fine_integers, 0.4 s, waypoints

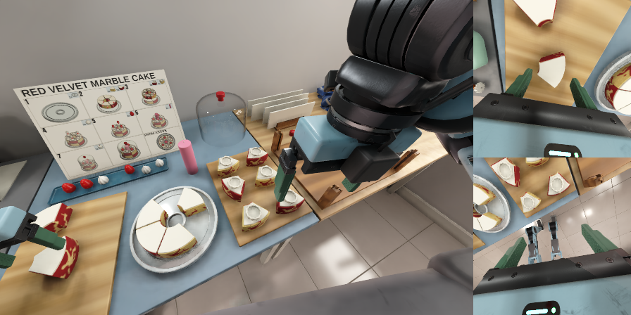R 330 -158 243, 0 0 -100, 0 -100 0, 110. L 354 387 94, 0 0 -100, 23 -97 0, 75. Base. Camera 211 -12 458, 68 -10 -72, -15 -99 0
32966,-15813,24321,31414,-9,1,11000,35397,38677,9374,31191,3597,9,7529,0,0,0

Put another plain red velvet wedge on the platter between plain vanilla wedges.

32960,-15804,24326,31412,-5,5,11000,35439,38831,3821,31205,3620,0,7529,-17,-11,3
